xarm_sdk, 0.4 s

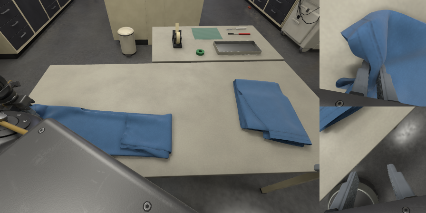R 484 -363 141, 26 -1 -97, 0 -100 1, 50. L 157 742 57, 6 -9 -99, 52 -85 10, 14. Base. Head 30 52. Camera 115 38 627, 53 31 -79, 50 -87 0
right.set_servo_cartesian([484.0, -362.5, 140.8, 179.6, -14.9, 0.0])
right.set_gripper_position(385)
left.set_servo_cartesian([157.2, 742.3, 56.7, 174.0, -0.1, 31.3])
left.set_gripper_position(106)
base.move(0.0, 0.0, 0.0)
head.move(30.0, 51.9)

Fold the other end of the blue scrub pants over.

right.set_servo_cartesian([484.1, -362.6, 140.6, 179.7, -14.9, 0.0])
left.set_servo_cartesian([183.7, 698.9, 92.6, 173.4, -0.1, 31.3])
left.set_gripper_position(71)
